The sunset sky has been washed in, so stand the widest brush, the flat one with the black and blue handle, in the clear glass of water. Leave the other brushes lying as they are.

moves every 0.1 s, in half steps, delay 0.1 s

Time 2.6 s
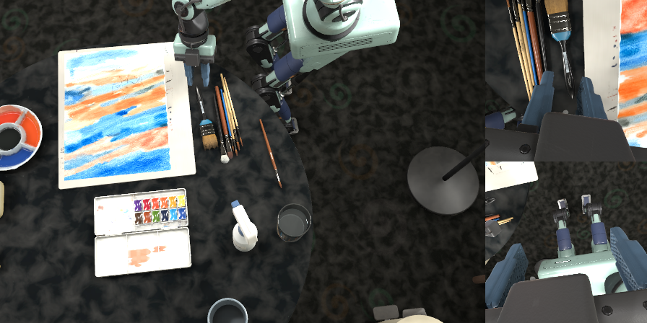C570 R468740477500600500489500599094e517686533 L476794409503593464400506507029e530692419

L495554503491460507500
L498546500493468505500
L498534500493476505500
L500520498495486503500
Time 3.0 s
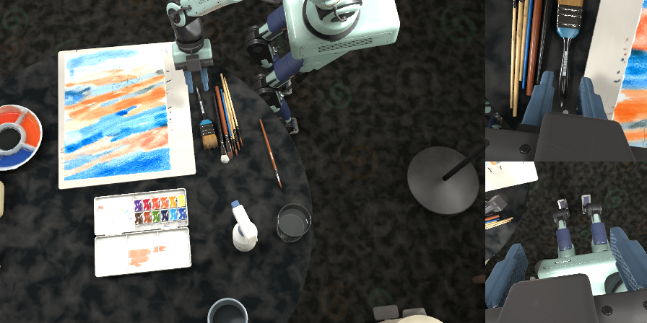C570 R468740477500600500489500599094e517686533 L475804410509591460402502483029e521698418

hold
L500502500
hold
hold
L502512500
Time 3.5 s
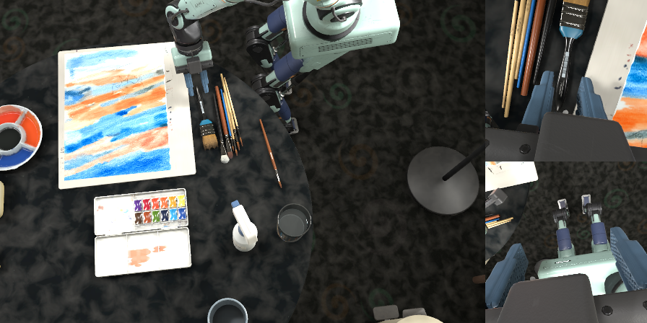C570 R468740477500600500489500599094e517686533 L475806410510590459403500477029e518699418

L502526500
L504550499
L502564498
L502562498
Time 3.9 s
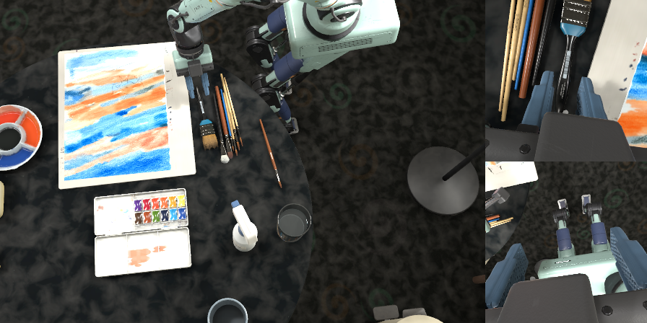C570 R468740477500600500489500599094e517686533 L475812410510590459403500477029e516701418

L502548500
L500530502
L500518500
L500508500
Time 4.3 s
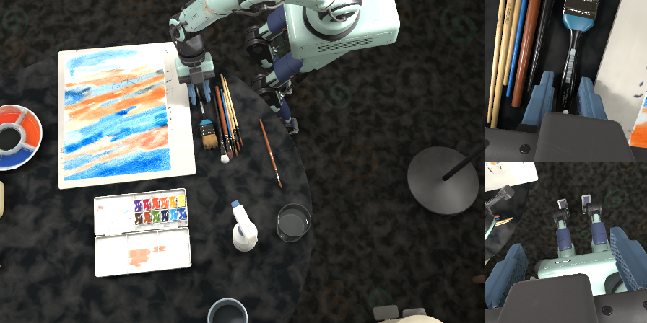C570 R468740477500600500489500599094e517686533 L475820410510590459403500477029e511706417

hold
hold
L500500500500498500471
hold
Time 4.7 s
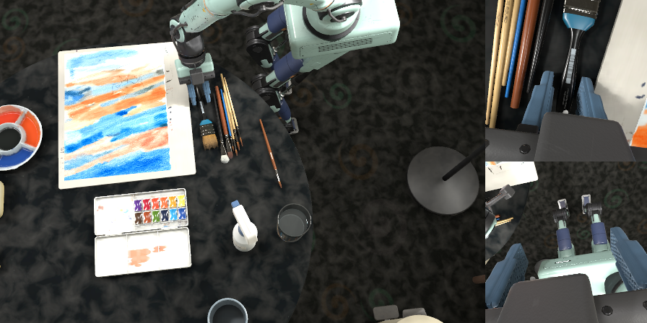C570 R468740477500600500489500599094e517686533 L475820410510590459403500477027e510706417

hold
hold
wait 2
L502484500
L502462500
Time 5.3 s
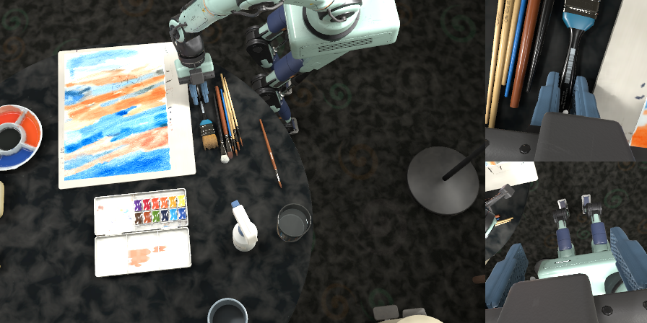C570 R468740477500600500489500599094e517686533 L475820410510590459403500476018e510706417

L500430500
L498408500
L498412500
L498430502
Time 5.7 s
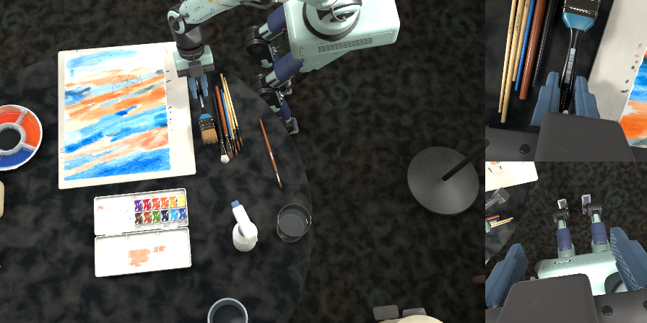C570 R468740477500600500489500599094e517686533 L475809410510591459403500476018e516701418

L500462502
L500482500
hold
hold
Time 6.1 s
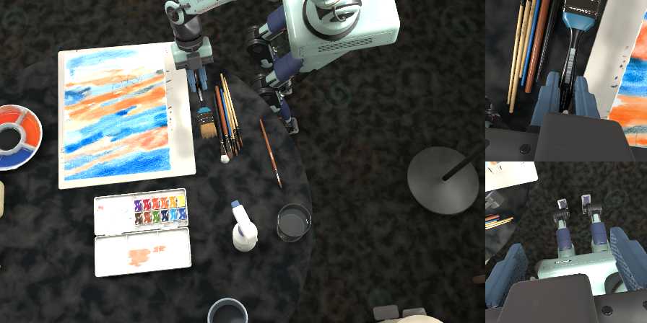C570 R468740477500600500489500599094e517686533 L475802410510591459403500476018e521697419

hold
L499486494504496503500
L500470484507492507500
L503444466514484514500
L511428451519478521500
